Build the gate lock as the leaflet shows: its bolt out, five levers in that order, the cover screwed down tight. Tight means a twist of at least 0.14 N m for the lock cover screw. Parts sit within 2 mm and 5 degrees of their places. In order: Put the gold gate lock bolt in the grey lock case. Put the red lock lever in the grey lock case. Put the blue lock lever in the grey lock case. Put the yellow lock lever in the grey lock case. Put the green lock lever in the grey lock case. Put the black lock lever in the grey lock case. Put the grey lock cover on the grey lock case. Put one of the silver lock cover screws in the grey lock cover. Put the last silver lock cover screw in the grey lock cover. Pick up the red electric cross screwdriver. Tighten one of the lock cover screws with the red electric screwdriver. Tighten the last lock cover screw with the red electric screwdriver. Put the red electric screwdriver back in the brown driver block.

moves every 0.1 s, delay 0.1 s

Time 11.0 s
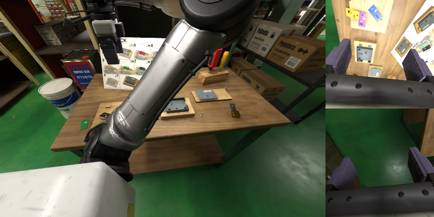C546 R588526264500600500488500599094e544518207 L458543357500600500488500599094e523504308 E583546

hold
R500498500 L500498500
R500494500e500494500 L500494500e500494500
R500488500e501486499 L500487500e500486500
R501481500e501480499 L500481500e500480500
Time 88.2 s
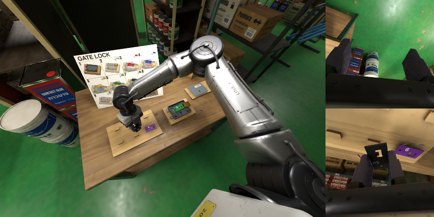C558 R472630306505597475576512564031e546556339 L419539130500600500423500437094e426501211 E461558

R539501524503541499500
R540501523502542498500
R541501522501542497500e548493499
R540501523501541496500e547495497
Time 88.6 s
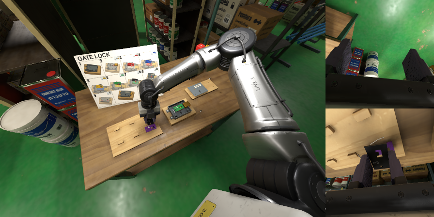C558 R487630315494598479598510516031e564554341 L419539130500600500423500437094e426501211 E461558

R541500524500542495500e553508496
R542500525500542496500e555514493
R543501524500542496500e554518490
R541501523500540496500e549516488
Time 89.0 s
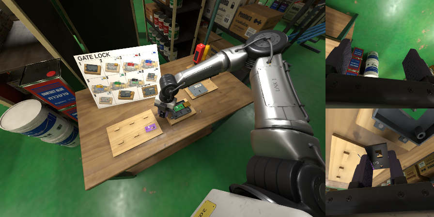C558 R505630325488598485589504455031e587556338 L419539130500600500423500437094e426501211 E461558

R536502521500536496500
R530501518500530497500
R521503512500520498500
R511505506500511498500
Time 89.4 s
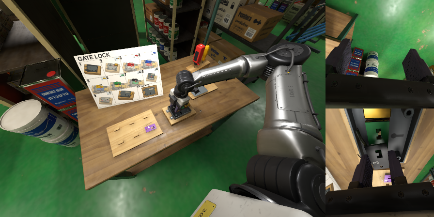C558 R522631335486599492550500414031e607562332 L419540130500600500423500437094e426501211 E461558

R504504502
hold
hold
hold
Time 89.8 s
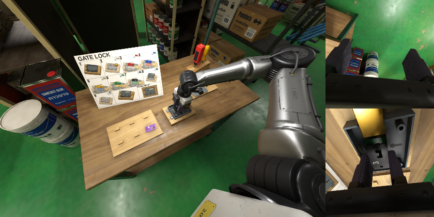C558 R524633336488599493545499411031e607563332 L419540130500600500423500437094e426501211 E461558

R500501501500501501500
R501502501500501502500
hold
R501503500
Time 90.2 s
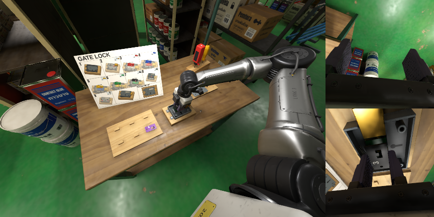C558 R524633336486599493544500410031e608563332 L419540130500600500423500437094e426501211 E461558

R500504501
R499504500
R500503500
R500503500
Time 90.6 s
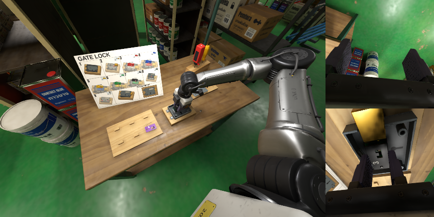C558 R524635336486599493545500410031e608564332 L419540130500600500423500437094e426501211 E461558

hold
hold
hold
R500500500500500500514
R500500500500500500506
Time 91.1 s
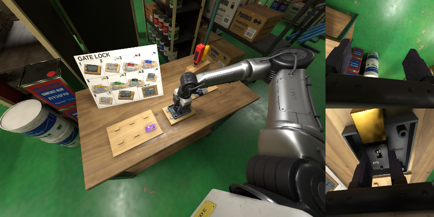C558 R524635336486599493544500410031e608564332 L419540130500600500423500437094e426501211 E461558

hold
hold
hold
hold
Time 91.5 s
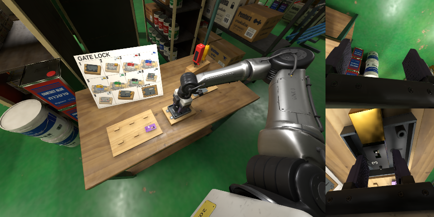C558 R524635336486599493544500410038e608564332 L419540130500600500423500437094e426501211 E461558

hold
hold
hold
hold
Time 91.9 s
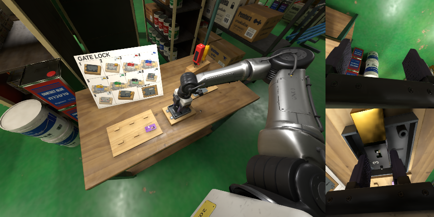C558 R524635336486599493544500410037e608564332 L419540130500600500423500437094e426501211 E461558

R501495500
R502489501500500500540
R504484503500500500540
R507483507500500500540
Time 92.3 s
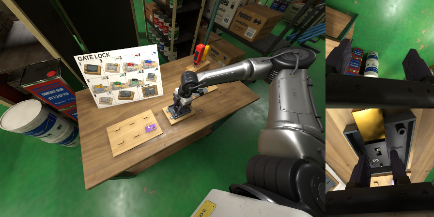C558 R525632336486599493544500410037e610563331 L419540130500600500423500437094e426501211 E461558

R518489519501500499540
R529498531501500497540
R535501538502500496536
R536500540502500496500
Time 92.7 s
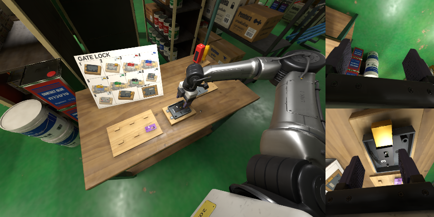C558 R534629346488599494545500410071e617565327 L419540130500600500423500437094e426501211 E461558

R538501540502500496500
R540502540502500496500
R540500540502500496500
R539498539502500496500
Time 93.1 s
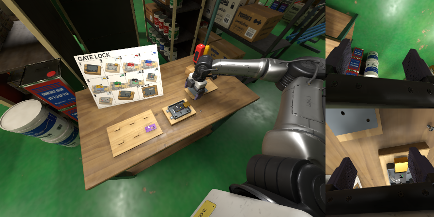C558 R550629363494600497545500411094e623568323 L419540130500600500423500437094e426501211 E461558

R539498539502500496500
R537501536502500497500e501499498
R526512526502500497500
R513523514
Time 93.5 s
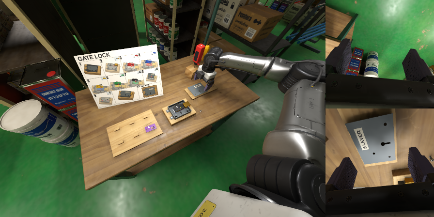C558 R566629379498600499545500410094e624568322 L419540130500600500423500437094e426501211 E461558

R504525505
R500518501
R499508501
hold
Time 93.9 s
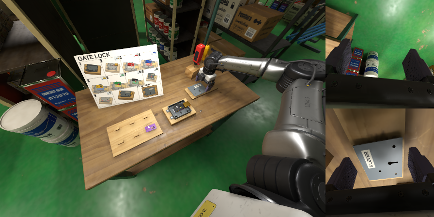C558 R568638381500600500545500411094e622569324 L419540130500600500423500437094e426501211 E461558

R500500500
hold
hold
R500503500
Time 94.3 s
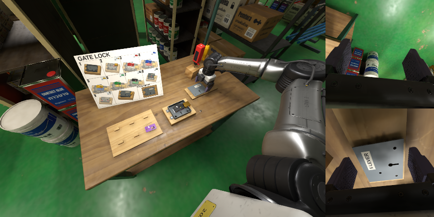C558 R568638381500600500545500411094e622569324 L419540130500600500423500437094e426501211 E461558

R500506500
R500508501500499500500
R500509501
R500508501
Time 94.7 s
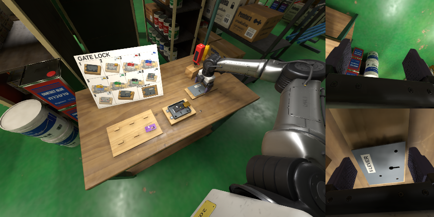C558 R568641381500600500545500411094e621569324 L419540130500600500423500437094e426501211 E461558

R499506500
R499503500
hold
hold
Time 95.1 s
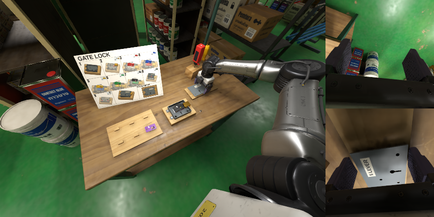C558 R568643381500600500546500411094e621570325 L419540130500600500423500437094e426501211 E461558

R500500500500500500480
hold
hold
hold
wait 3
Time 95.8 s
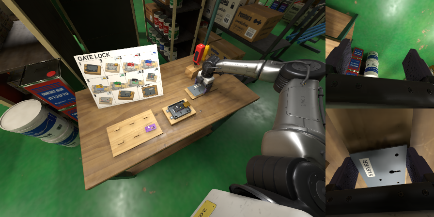C558 R568643381500600500546500411087e621570325 L419540130500600500423500437094e426501211 E461558

hold
R500495500
R500488499
R498478498
R495472495
R484477481
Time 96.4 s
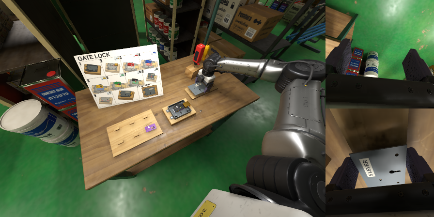C558 R567636381500600500546500411087e623569323 L419540130500600500423500437094e426501211 E461558

R472486466
R466495458
R465498457
R465499458
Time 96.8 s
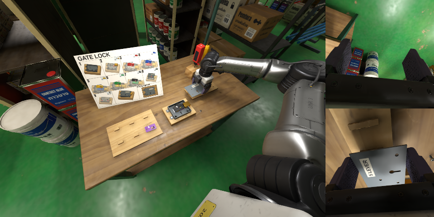C558 R556631366500600500545500411087e623568323 L419540130500600500423500437094e426501211 E461558

R465499459
R465498459
R466497459e481493512
R469498463e481491512
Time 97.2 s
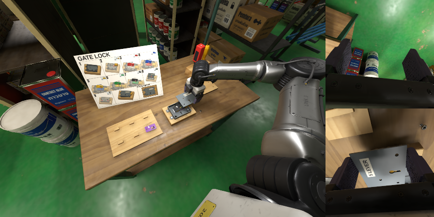C558 R541630349500600500545500411087e617567327 L419540130500600500423500437094e426501211 E461558

R474499469e481492511
R483503480
R491506490
R496505496
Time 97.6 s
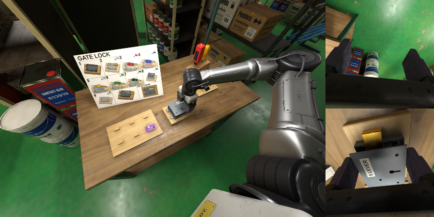C558 R532631337500600500545500411087e610564331 L419539130500600500423500437094e426501211 E461558

hold
hold
hold
R501500501
R501500502
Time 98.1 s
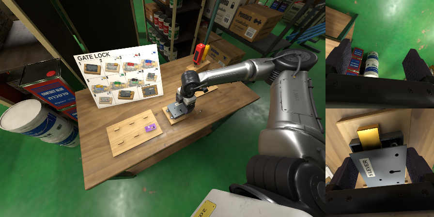C558 R531632337500600500546500411087e610565331 L419539130500600500423500437094e426501211 E461558

R501501502500501500500
R502502502
R503502502
R503502502
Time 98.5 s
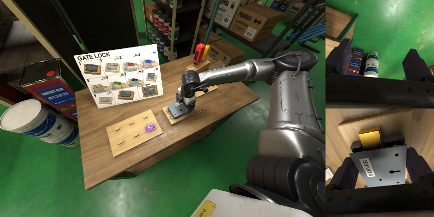C558 R532632338500600500545500411087e611565331 L419539130500600500423500437094e426501211 E461558

R502503502
R501504501
R501504500
R500503500
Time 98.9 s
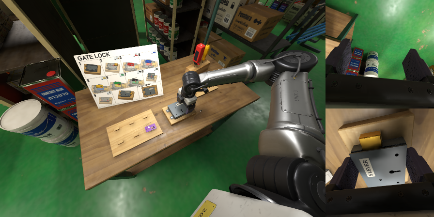C558 R533634338500600500545500411087e611566330 L419539130500600500423500437094e426501211 E461558

R500501500500500501500
hold
hold
R500500500500500500514
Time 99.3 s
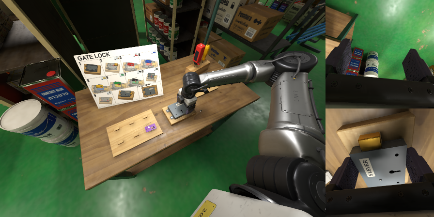C558 R533635338499600500545500411087e611566330 L419539130500600500423500437094e426501211 E461558

hold
hold
hold
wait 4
R499495500
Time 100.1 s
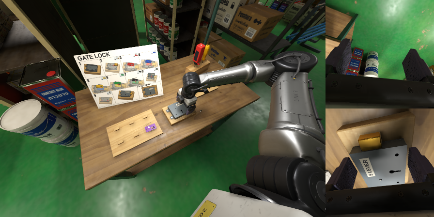C558 R533635338499600500545500411094e611566330 L419539130500600500423500437094e426501211 E461558

R500489500500500500460
R502485500500500500460
R509485499500500500460
R524490496
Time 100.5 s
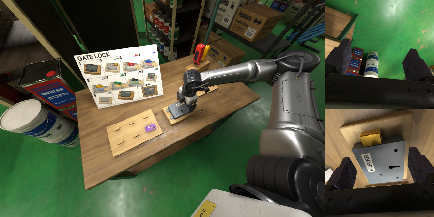C558 R533630338499600500545500411093e614565329 L419539130500600500423500437094e426501211 E461558

R540496493500500500460
R550504492500500499460
R550510492500500499460
R533519495500500500460
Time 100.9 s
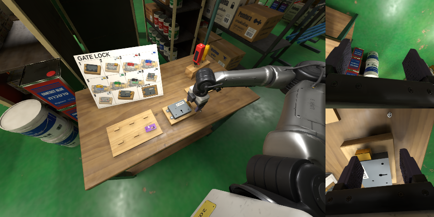C558 R551629335500600500545500411057e632572315 L419539130500600500423500437094e426501211 E461558

R514526497
R503524500
R500517501
R500508500
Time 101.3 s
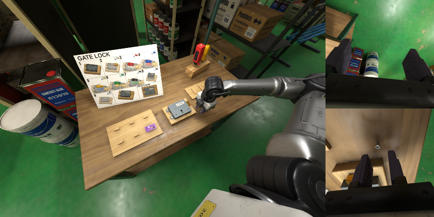C558 R557639334499600500545501411022e634574313 L419539130500600500423500437094e426501211 E461558

hold
R500500500
hold
R500501500
R500504501
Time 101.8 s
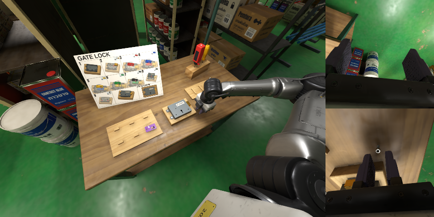C558 R557640334499600500545501411022e634574313 L419539130500600500423500437094e426501211 E461558

R500507502
R499509502
R499509501
hold
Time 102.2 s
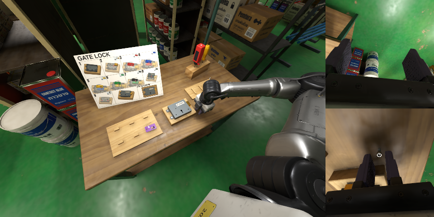C558 R557643335499600500545500411022e633574314 L419539130500600500423500437094e426501211 E461558

R500501500
hold
R500500500500500500478
hold
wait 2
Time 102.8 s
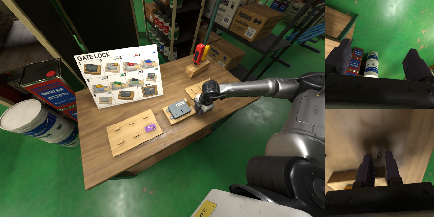C558 R557644335499600500545500411022e633574314 L419539130500600500423500437094e426501211 E461558

hold
hold
hold
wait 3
R501494500
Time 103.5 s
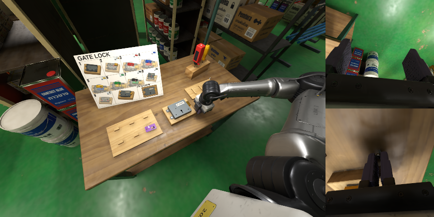C558 R557644335499600500545500411008e633574314 L419539130500600500423500437094e426501211 E461558

R501487500
R500477500
R497470499
R486468494499495499500
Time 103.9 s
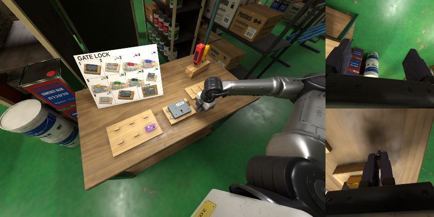C558 R556635335499600500545501411008e634574313 L419539130500600500423500437094e426501211 E461558

R474471490499489499500
R461482487500484500500
R454494484500482501500
R450501483500481500500e451483535
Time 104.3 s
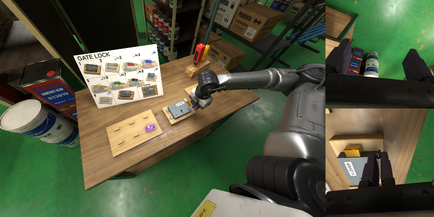C558 R541627329500600500562500422008e622569323 L419539130500600500423500437094e426501211 E461558

R451502483500480500500e448483532
R455500484500482500500
R463501485499485501500
R476504490499490501500
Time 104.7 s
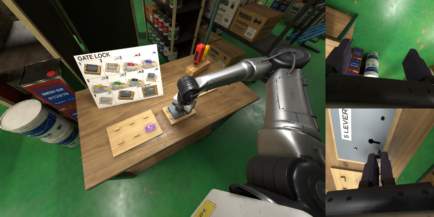C558 R522627322500600500581500441008e601563335 L419539130500600500423500437094e426501211 E461558

R488508496500495500500
R495506499
hold
hold
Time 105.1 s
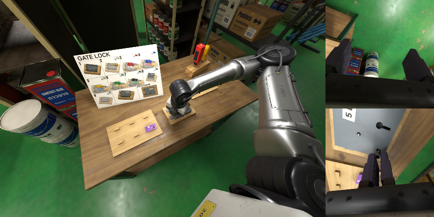C558 R519630321500600500583500445008e597564337 L419539130500600500423500437094e426501211 E461558

hold
R500501500
R499502500
R499504499
R499505500
R499505500
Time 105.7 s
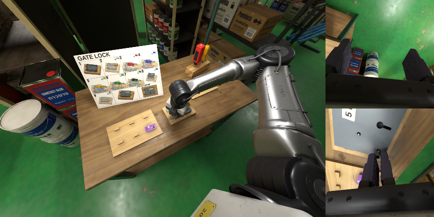C558 R519631321500600500583500445008e596564337 L419539130500600500423500437094e426501211 E461558

R500500500
hold
hold
hold
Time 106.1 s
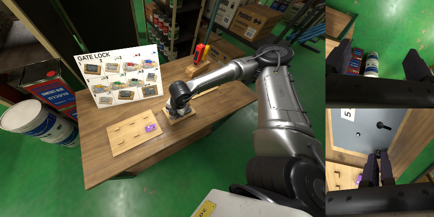C558 R518631321500600500583500445008e596564337 L419539130500600500423500437094e426501211 E461558

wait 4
R500499501
hold
hold
R500501500
R499502500
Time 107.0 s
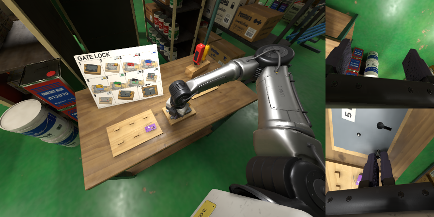C558 R518631321500600500583500445008e596564337 L419539130500600500423500437094e426501211 E461558

R499504500
R500505500
R501504499
R501503500
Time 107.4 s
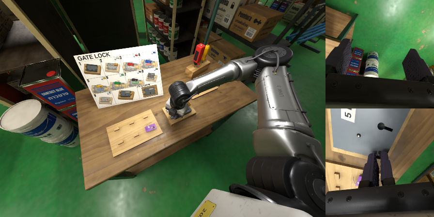C558 R518632321500600500583500445008e596565337 L419539130500600500423500437094e426501211 E461558

R501502500
hold
R501500500500500500500
hold
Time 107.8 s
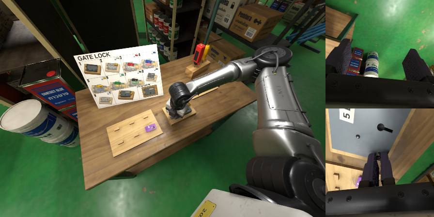C558 R518633321500600500583500445008e596565337 L419539130500600500423500437094e426501211 E461558

R501500500500500500515
R500500500500500500511
hold
hold
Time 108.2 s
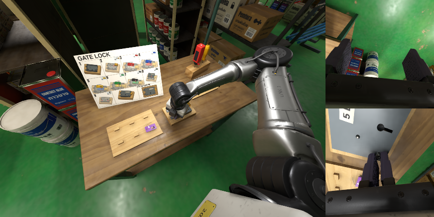C558 R518633321500600500583500445012e596565337 L419539130500600500423500437094e426501211 E461558

R500500500
hold
hold
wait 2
R500495500
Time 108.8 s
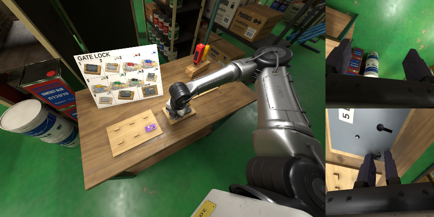C558 R518633321500600500583500445019e596565337 L419539130500600500423500437094e426501211 E461558

R500490501500500500503
R504489506
R509490513
R518494523
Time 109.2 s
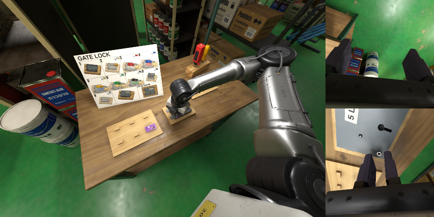C558 R520629324500600500583500445021e599564336 L419539130500600500423500437094e426501211 E461558

R526498532
R532501538
R534502541
R535503541e528504484
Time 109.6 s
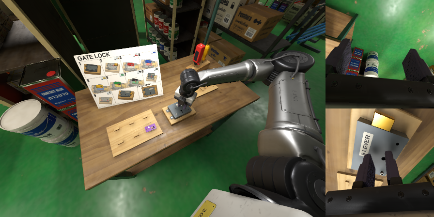C558 R533628339499600499583500445022e613567329 L419539130500600500423500437094e426501211 E461558

R535502540e524503485
R535501540e520504487
R535500541e515504489
R535499542
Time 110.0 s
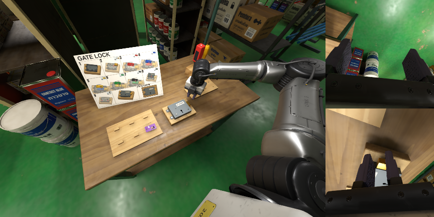C558 R548629356500600499583500445022e622569324 L419539130500600500423500437094e426501211 E461558

R535498543
R535499543
R534500542
R532500542
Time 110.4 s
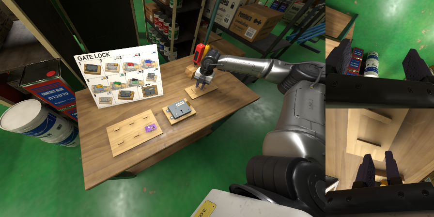C558 R563629375499600499583500445022e624570322 L419539130500600500423500437094e426501211 E461558

R531499542
R532498542
R534499542
R535502541e484496510
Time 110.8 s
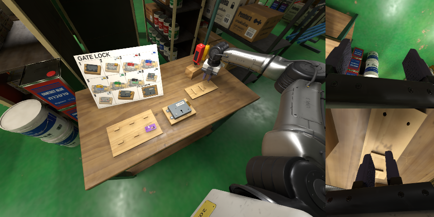C558 R578628393499600499583500445022e621570324 L419539130500600500423500437094e426501211 E461558

R533508537
R521518526
R510528513
R502526504
